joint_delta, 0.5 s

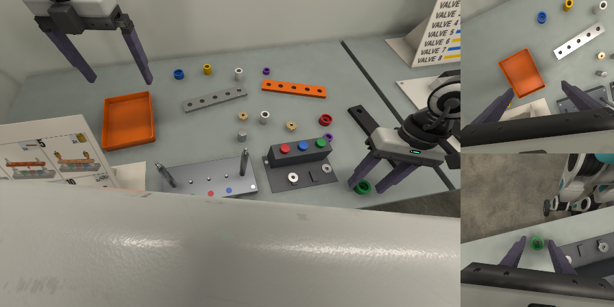R joints 84 71 -103 113 -87 84 -132, 324 -338 30, -26 3 -96, 13 99 0, 60. L joints 97 54 -86 95 -85 99 -136, 480 300 198, 0 0 -100, 4 -100 0, 128. Torso joints 407. Base. Head 5 62. Camera 134 6 507, 47 4 -88, 9 -100 0

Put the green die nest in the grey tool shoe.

R492500498495497489494467 B500500500
